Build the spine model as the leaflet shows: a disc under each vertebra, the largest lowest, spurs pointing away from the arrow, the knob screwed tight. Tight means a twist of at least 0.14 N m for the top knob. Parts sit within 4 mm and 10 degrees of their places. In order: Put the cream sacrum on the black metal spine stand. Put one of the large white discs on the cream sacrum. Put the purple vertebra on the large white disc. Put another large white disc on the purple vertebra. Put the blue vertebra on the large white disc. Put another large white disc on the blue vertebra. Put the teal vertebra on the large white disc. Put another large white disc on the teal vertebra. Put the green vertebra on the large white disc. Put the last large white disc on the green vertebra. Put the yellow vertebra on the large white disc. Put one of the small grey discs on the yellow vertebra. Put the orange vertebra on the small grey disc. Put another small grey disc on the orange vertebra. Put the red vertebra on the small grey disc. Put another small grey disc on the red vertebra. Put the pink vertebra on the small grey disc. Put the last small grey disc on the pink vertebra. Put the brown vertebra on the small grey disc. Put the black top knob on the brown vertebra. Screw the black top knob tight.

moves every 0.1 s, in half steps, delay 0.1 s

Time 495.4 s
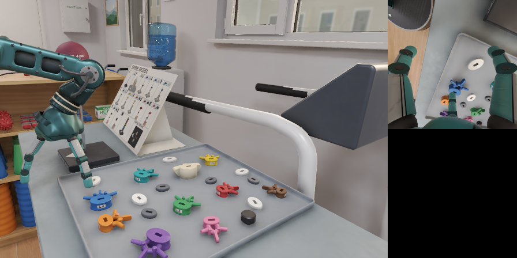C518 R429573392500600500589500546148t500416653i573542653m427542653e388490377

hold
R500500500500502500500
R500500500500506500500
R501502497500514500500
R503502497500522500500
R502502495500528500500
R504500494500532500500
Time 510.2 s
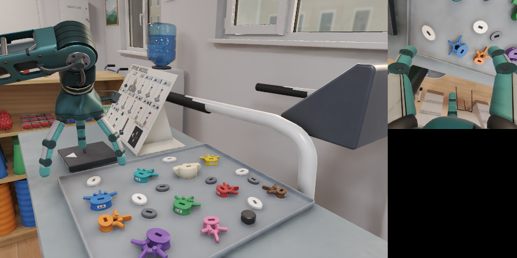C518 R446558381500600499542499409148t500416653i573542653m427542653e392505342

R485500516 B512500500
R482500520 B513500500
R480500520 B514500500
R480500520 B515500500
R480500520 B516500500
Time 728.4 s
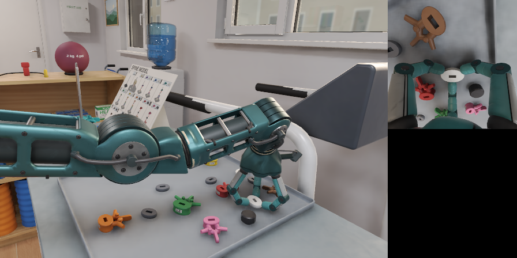C518 R544586386500600500475500403035t500474636i522513636m478513636e479536343

R500462500m502498499e500462500
R500454500i498498499m502498499e500458500
R500450500i498498499m502498499e500456500
R500452500i498498499m502498499e500456500
R500454500i499498499m502498499e500456500
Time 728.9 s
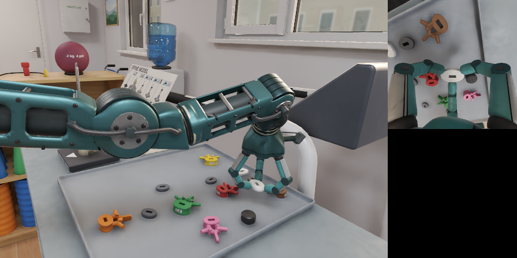C518 R544574386500600500475500403034t500474636i522513636m478513636e479525343

R500460500i499498499m502498499e500460500
R500464500i499498499m502498499e500464500
R500466500i499498499m502498499e500466500
R500466500i499498499m502498499e500466500
R500464500i499498499m502498499e500464500
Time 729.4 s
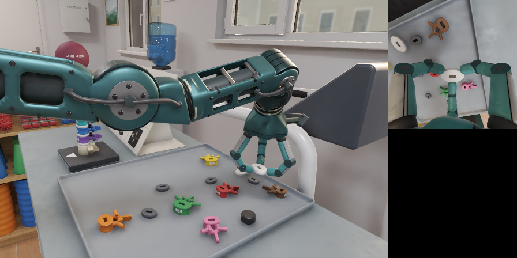C518 R544564386500600500475500403034t500474636i522513636m478513636e479515343

R500464500i499498499m502498499e500464500
R500464500i499498499m502498499e500466500
R500468500i499498499m502498499e500468500
R500468500i499498499m502498499e500468500
R500468500i499498499m502498499e498468501
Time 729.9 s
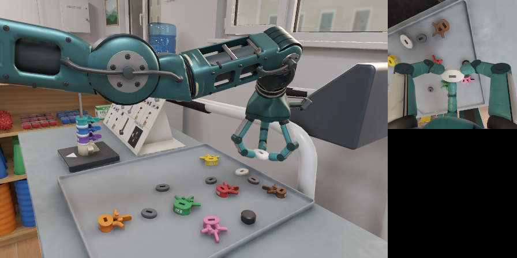C518 R544555386500600500475500403035t500474636i522513636m478513636e479506343

R500466500i499498499m502498499e500466500
R500466500i499498499m502498499e500466500
R500470500i499498499m502498499e500468500
R500468500i499498500m502498499e498468501
R500466500i499498500m502498499e498468501
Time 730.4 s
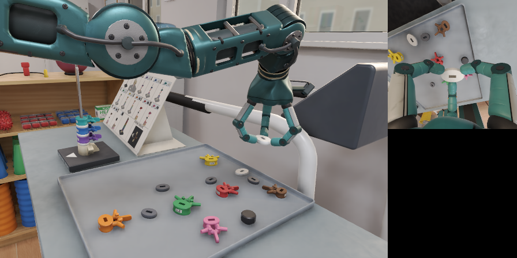C518 R544547386500600500475500403035t500474636i522513636m478513636e479497343

R500466500i499498499m501498499e500468500
R500468500i498498499m501498499e497468499
R500466500i499498499m501498499e498466501
R500466500i499498499m502498499e498466501
R500468500i499498499m502497499e497466499
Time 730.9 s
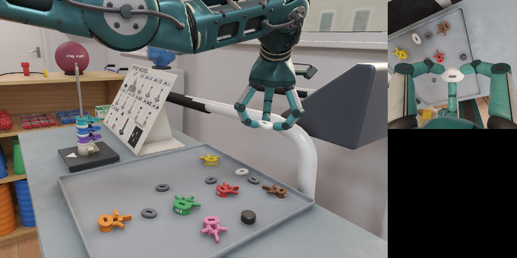C518 R544538386500600500475500403035t500474636i522513636m478513636e479488343

R500464500i499498499m501497499e498464501
R498466501i499498499m501498499e500466500
R500464500i499498499m501498499e500464500
R500466500i499498499m501498499e500466500
R500468500i499498499m501498499e500470500
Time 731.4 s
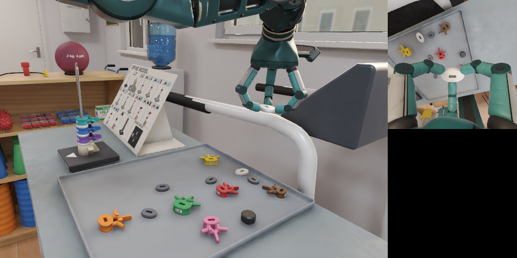C518 R544529386500600500475500403035t500474636i522513636m478513636e479479343

R500470500i499498499m501498499e498472501
R500470500i499498499m502498499e500470500
R500470500i499498499m502497499e500470500
R500470500i499498499m502497499e500470500
R500470500i499498499m501498499e497470499
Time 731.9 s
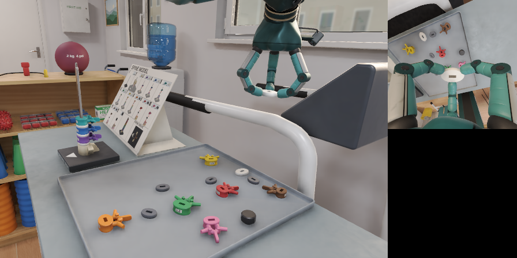C518 R544521386500600500475500403034t500474636i522513636m478513636e479471343

R500468500i499498499m501498499e498468501
R500470500i499498499m501498499e498468501
R499470498i499498499m501498499e498470501
R499474498i499498500m502498499e498470501
R500480500i499498500m502498499e498474501
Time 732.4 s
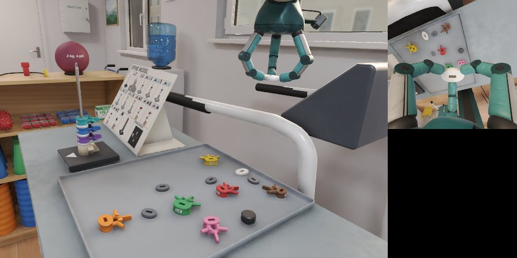C518 R544513386500600500475500403035t500474636i522513635m478513636e479463343

Ri499498499m502498499e498484501
Ri499497499m501498499
Ri499497499m501498499
R500498500i499498499m501498499
Ri499498499m502498499
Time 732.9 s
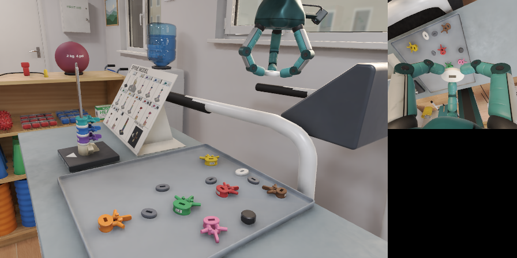C518 R544511386500600500475500403035t500474636i522513636m478513636e479459343

Ri499498499m502497499
R494498502i499498499m502498499
R486498508500498500500i499498499m501498499
R470500516500496500500i499498499m501498499
R449498524500494500500i499498499m501498499
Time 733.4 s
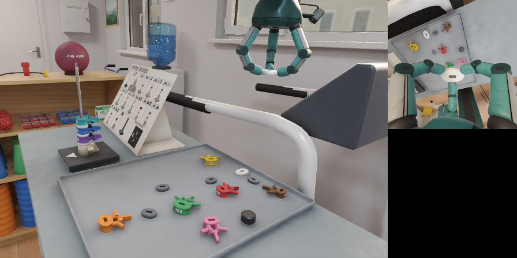C518 R542511387500600500476500403034t500474636i522513636m478513636e478462343

R430498531500494500500i499498499m502498499
R416496538500492500500i499498499m502498499
R409496543498492501500i499498499m502498499
R408496544498490501500i499498499m501498499
R409496543500490500500i499498499m501498499
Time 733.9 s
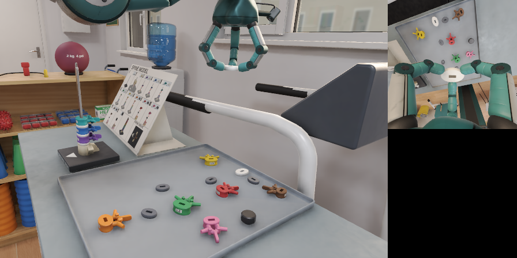C518 R524510395501600500482501402034t500474636i522513636m478513636e469480348

R409496541501490502500i499498499m501498499
R411498540499492503500i499498499m502498499
R411500540499492503500i499498500m502498499
R411500540500492500500i499498500m502498499
R409498543500492500500i499498500m501498499
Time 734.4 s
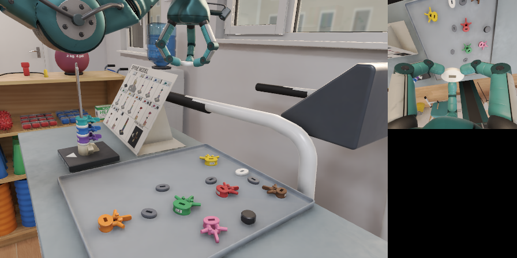C518 R498510407500600500491500400034t500474636i522513636m478513636e457490354

R409498543501490502500i499497499m501498499
R409498541501490502500i499497499m501498499
R411500540498492501500i499497499m501498499
R411498540498492501500i499498499m501498499
R409498541501492502500i499498499m501498499
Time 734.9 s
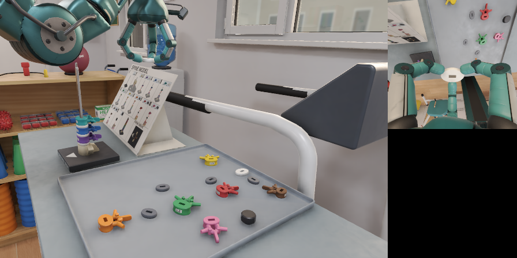C518 R474509418501600500499500400034t500474636i522513636m478513636e444496361

R409500541501492502500i499498499m501498499
R411500542500492500500i499498499m501498499
R409498543500492500500i499498499m501498499
R409498543501492502500i499498499m501498499
R409500543501490502500i499498499m501498499
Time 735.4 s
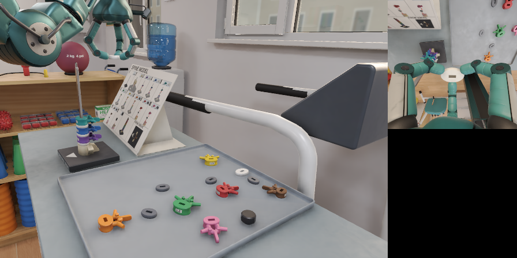C518 R450509429500600500506500400034t500474636i522513636m478513636e432497368

R411500542500492500500i499498499m501498499
R411500542500492500500i499498499m501498499
R416504538500492500500i499498499m501498499
R427510532500494500500i499498499m501498499
R443514526i499498499m501498499
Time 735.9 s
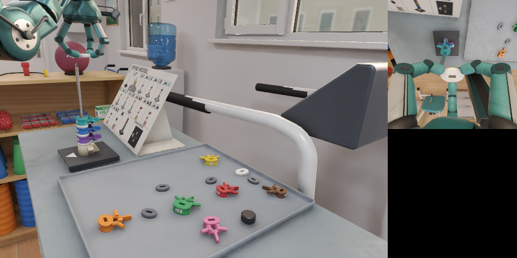C518 R427510440500600500514500401034t500474636i522513636m478513635e419496374

R465516515503498501500i499498499m501498499
R481512507i499498499m501498499
Ri499498499m501498499
R500500500500500500500i499498499m501498499
Ri499498499m501498499
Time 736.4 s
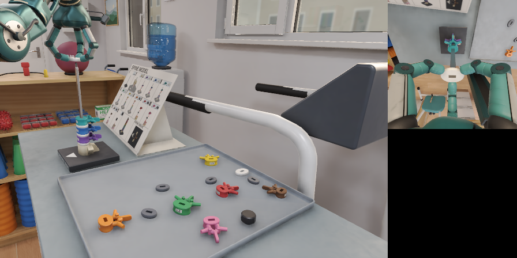C518 R420513443500600501515501401034t500474636i522513636m478513635e414497375

Ri499498499m501498499
Ri499498500m501498500
Ri499498500m501498500
Ri499498499m501498499
Ri499498499m501498499
Ri499498499m501498499
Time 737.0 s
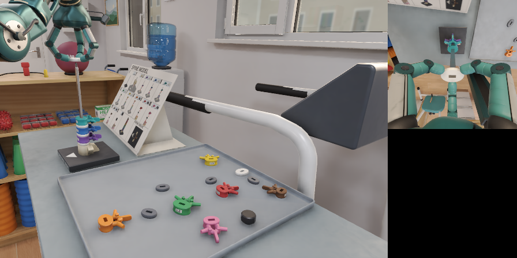C518 R420513443500600500515500401034t500474636i522513636m478513636e414497375

Ri499498499m501498499
Ri499498499m501498499
R500502500500502500500i499498499m501498499
R502502499500504500500i499498499m501498499
R502502499i499498499m501498499
R500502500i499498499m501498499
R500504500i499498499m501498499
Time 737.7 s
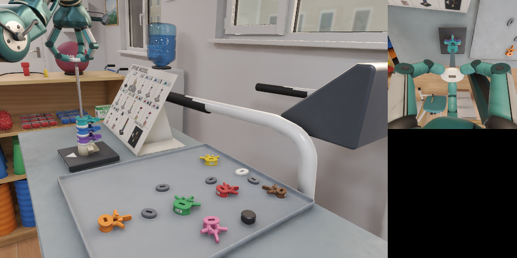C518 R420513443500600500513501401034t500474636i522513636m478513635e414497375

R500504500i499498499m501498499
R500504500i499498499m501498499
R500504500i499498499m501498499
Ri499498499m501498499
R502504499i499498499m501498499
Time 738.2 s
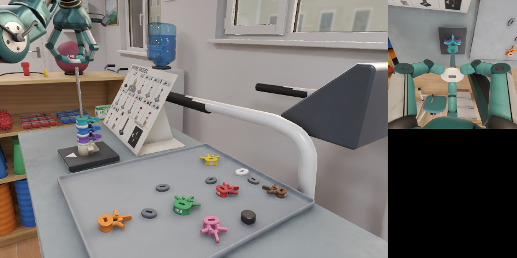C518 R420514443500600500513501401034t500474636i522513636m478513635e414497374

R502506499i499498500m501498500
R500506500i499498500m501498500
R500504500i499498499m501498499
R500506500i499498499m501498499
R500506500i499498499m501498499
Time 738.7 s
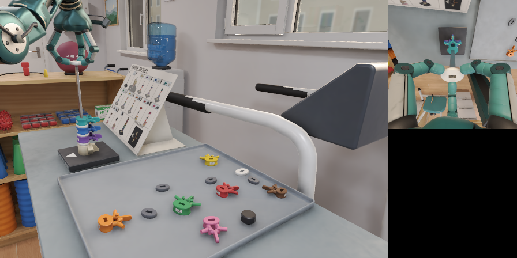C518 R421515443500600500513500401035t500474636i522513636m478513636e413498374

R500506500i499498499m501498499
R500506500i499498499m501498499
Ri499498499m501498499
Ri500498499m501498499
Ri500498499m501498499
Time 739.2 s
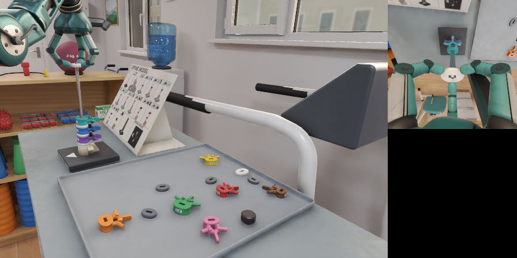C518 R420517443500600500513500401034t500474636i522513636m478513636e413498373

Ri499498499m501498499
Ri499498499m501498499
Ri499498500m501498500
Ri499498500m501498500
Ri499498500m501498500
Ri499498499m501498499
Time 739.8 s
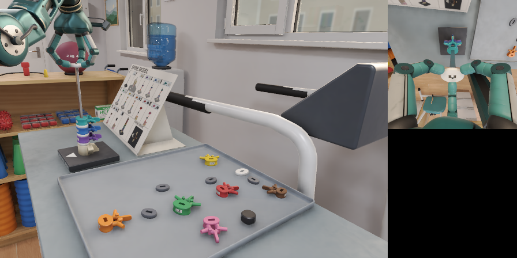C518 R420517443500600500513500401035t500474636i522513636m478513636e413498373

R500502500i499498499m501498499
R501506497i499498499m501498499
R501508497i499498499m501498499
R501508497i500498499m501498499
R500506500i500498499m501498499
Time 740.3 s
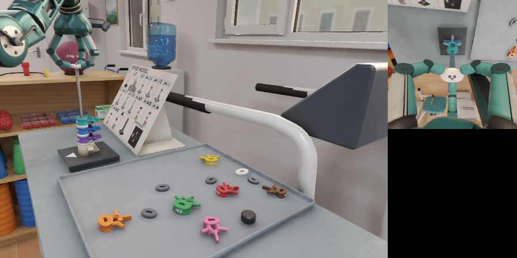C518 R421518443500600500513500401034t500474636i522513636m478513636e413499373

R500508500i500498499m501498499
R500508500i500498500m501498500
R500508500i499498500m501498500
R500508500i499498500m501498499
R500508500i499498499m501498499
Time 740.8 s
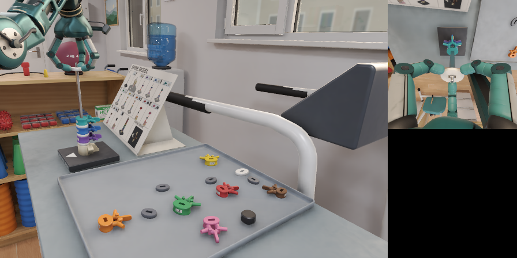C518 R421520443500600500513500401035t500474636i522513636m478513636e413500372

R500506500i499498499m501498499
Ri499498499m501498499
Ri500498499m501498499
Ri500498500m501498499
Ri500498500m501498499
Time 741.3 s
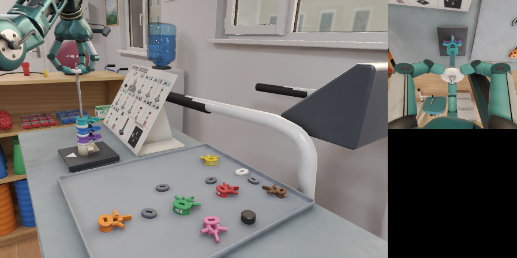C518 R421521443500600500513500401034t500474636i522513635m478513636e413500372

R500500500i499498500m501497499
R500504500i499498499m502497499
R500510500i499498499m501497499
R500518500i499498499m501498499
R500522500i499498499m501498499
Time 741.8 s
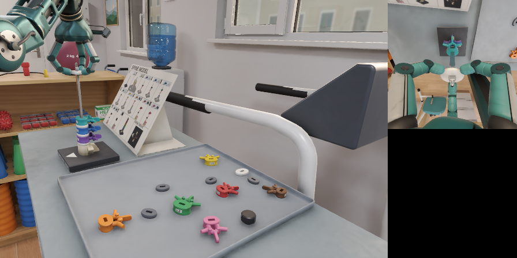C518 R421522443500600500513500401034t500474636i522513636m478513636e413501371

R502524499i499498499m501498499
R502524499i499498499m501497499
R500524500i500498499m501497499
R500522500i500498500m502497499
R500522500i500498500m502497499
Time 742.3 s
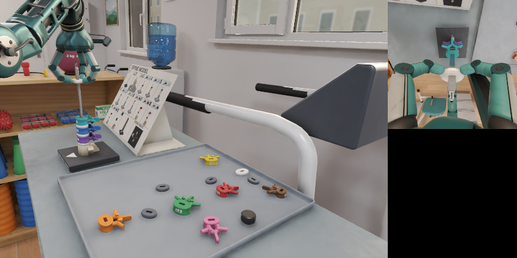C518 R421529443500600500513500401034t500474636i522513635m478513636e413503369

R500520500i500498500m502497499
R500514500i499498499m501498499
R500508500i499498499m501498499
Ri499498499m501498499
Ri499498499m501498499
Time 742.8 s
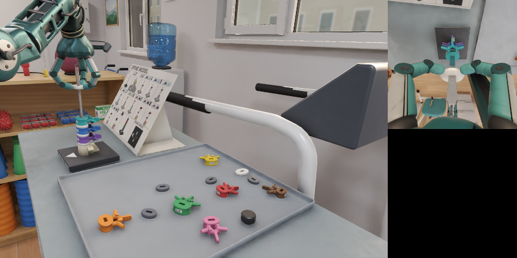C518 R421532443500600500513500401034t500474636i522513636m478513636e412505367

Ri499498499m501498499
Ri499498500m501498499
Rt500499502i501499502m500499501
Rt500488510i512505512m489505511
Rt500468517i531517518m470517518
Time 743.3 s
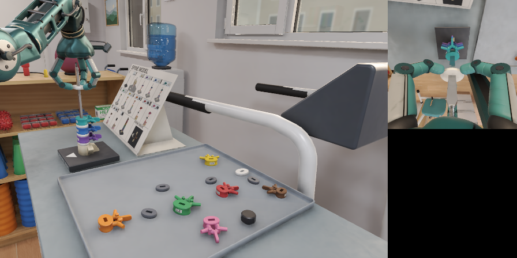C518 R421532443500600500513500401036t500473637i522513637m477513637e412505367

Rt500452515i543524515m458524515
Rt500459507i539523505m461523506
Ri524514499
Rt500487498i512507498m488507498
hold
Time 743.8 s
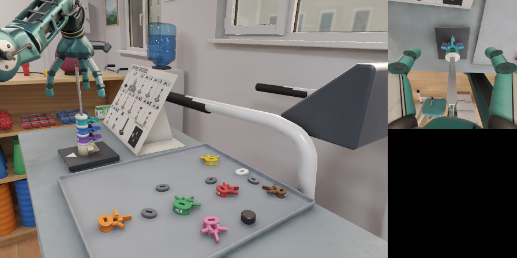C518 R421532443500600500513500401143t500422654i570541653m430540653e412505367

hold
Rt500498500
hold
R506496498
R515494494
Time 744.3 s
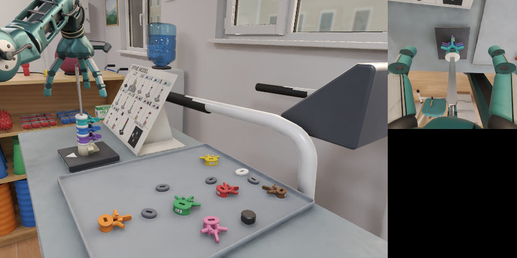C518 R421532443500600500513500401148t500415653i574543653m427542652e412505367

R532490488
R550486479
R542488482
hold
R504500499
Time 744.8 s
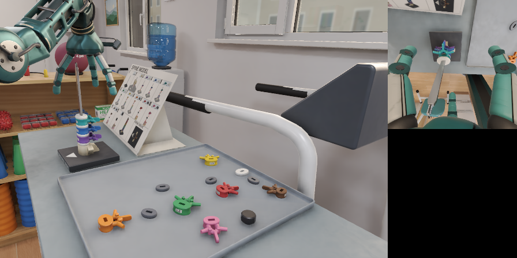C518 R429530439500600501513501401148t500415653i574543653m427542652e417505366

hold
R500500500t500501500i498499500m501499500
R524500489t500507500i494496500m506497500
R558502474t500512500i489494500m511494500
R577508460500498500500t500511500m510494500
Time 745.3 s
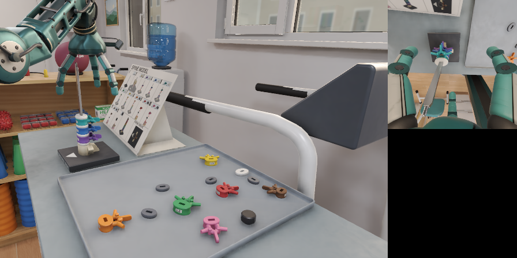C518 R432530438500600501513501401144t500420653i569540653m431540653e418505366

R578518451500494500500t500508500i491495500m510494500
R572526447500490500500t500506500i491495500m510494500
R564534444500488500500t500505500i491495500m510494500
R560538443500488500500t500505500i491495500m510494500
R559538441500488500500t500507500i491495500m510494500
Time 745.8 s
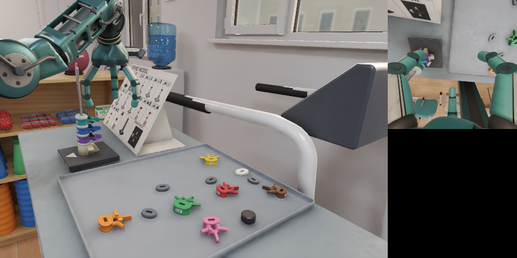C518 R451536425500600501521501402111t500433653i555532653m447531653e426509357

R558536439499486498500t500508500i491495500m510494500
R556538440497486499500t500508500i491495500m510494500
R557540442498488501500t500508500i490494500m510494500
R559540441500488500500t500508500i490494500m510494500
R558540439500486500500t500509500i490494500m510494500
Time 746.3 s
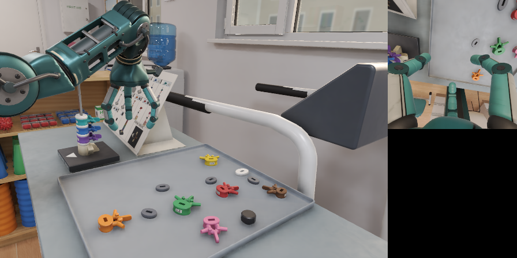C518 R467546409500600501532501405082t500444653i542524653m461522653e432513347

R556538440500486500500t500509500i489494500m509495500
R557538442500486500500t500511500i494497500m505497500
R560538443500486500500t500512500i495497500m504498500
R560538443500488500500t500513500i496498500
R559540441497488499500t500503499i494497499m505497499
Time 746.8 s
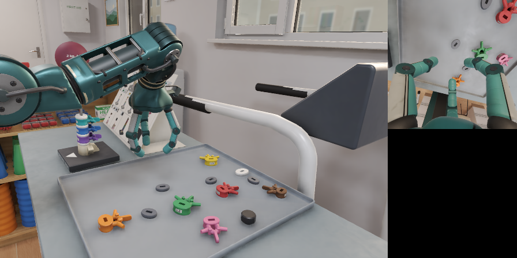C518 R482557393500600501544501410056t500460653i531518653m471517653e438514339

R555544443497488499500t500502500i498499500m501500500
R553546443500488500500t500503500
R548548452500490500500
R540548459499492498500i501500500
R528538472499494498500
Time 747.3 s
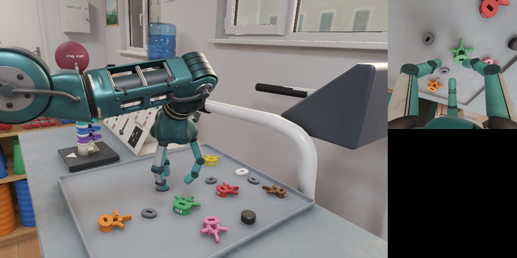C518 R496569379499600501553501415048t500467653i528516653m473516653e446511334

R517526483
R510512492500498500500
hold
hold
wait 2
R500502500
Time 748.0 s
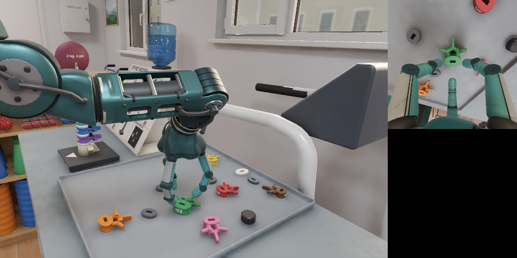C518 R499574376500600501555501417048t500468653i528516653m473516653e450509333

R500506500
R500510500
R502512499
R502512499499500498500
R502512499
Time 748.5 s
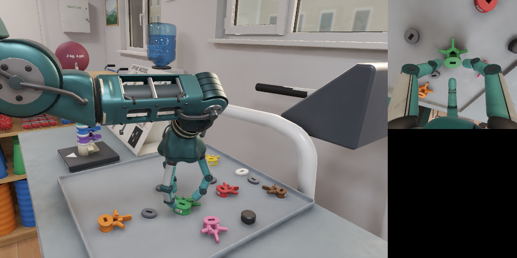C518 R500576376500600500555500416048t500468653i528516653m473516653e450509333

R501512502
R501510502
R500510500500498500500
R500512500
R500512500
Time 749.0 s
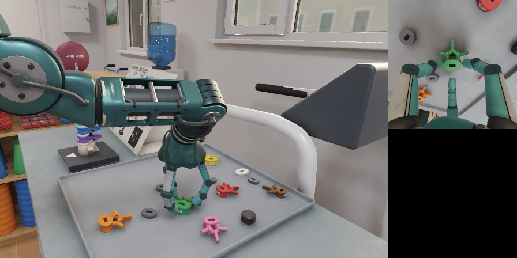C518 R500579376500600500556500417048t500468653i528516653m473516653e451508333

R500510500
R500510500
R500512500
R500512500
R500512500
